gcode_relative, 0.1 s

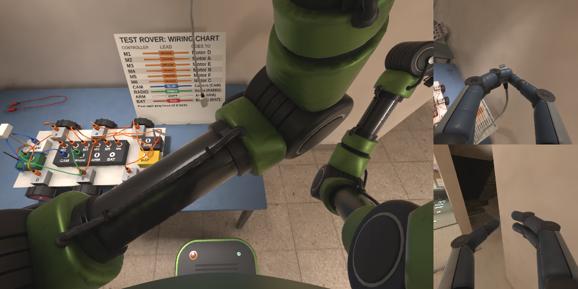R 569 -673 1317, 61 -79 -8, 79 61 -2, 20, tips 0 -19 145, 12 18 146, -12 18 147. L 427 90 1785, 76 64 -7, 57 -61 55, 1, tips 0 12 145, 12 2 143, -12 -14 147. Base. Head -1 60. Camera 101 -5 1647, 50 -1 -87, -3 -100 0

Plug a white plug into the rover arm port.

T2 G91 G1 X-0.1 Y-0.4 Z0.1 A0.0 B0.0 C0.0 S0.0
M100 (base) 0.1 0.3 0.0
